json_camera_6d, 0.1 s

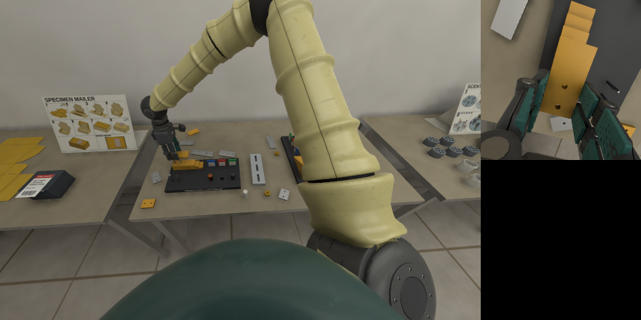R -312 -33 752, 0 68 73, 6 73 -68, 40. Base. Head -28 47. Camera 653, 0 -68 -73
{"arm": {"position": [-0.312, -0.033, 0.752], "rotation": [0.998, -0.048, 0.043, 0.064, 0.732, -0.678], "gripper": 0.040}, "base": [0.000, 0.000, 0.000], "head": [-0.488, 0.824]}

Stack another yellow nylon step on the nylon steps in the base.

{"arm": {"position": [-0.312, -0.031, 0.754], "rotation": [0.998, -0.046, 0.040, 0.061, 0.732, -0.679], "gripper": 0.028}, "base": [0.000, 0.000, 0.000], "head": [-0.487, 0.824]}
